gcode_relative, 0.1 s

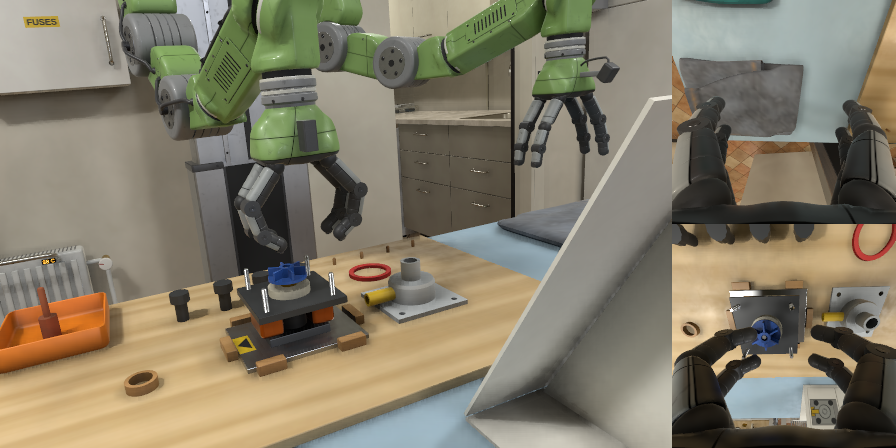R 569 -110 124, 0 0 -100, 0 100 0, 55, tips 18 -35 135, 18 36 136, -18 36 136, -18 -36 136. L 478 386 153, 0 0 -100, 0 -100 0, 126, tips 18 74 147, 18 -74 147, -18 -74 147, -18 74 147. Base. Camera 1091 -290 280, -89 38 -25, 41 91 -9

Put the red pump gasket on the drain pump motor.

T1 G91 G1 X-15.4 Y18.7 Z-1.8 A0.0 B0.0 C0.0 S59.8
T2 G91 G1 X-0.3 Y0.0 Z0.2
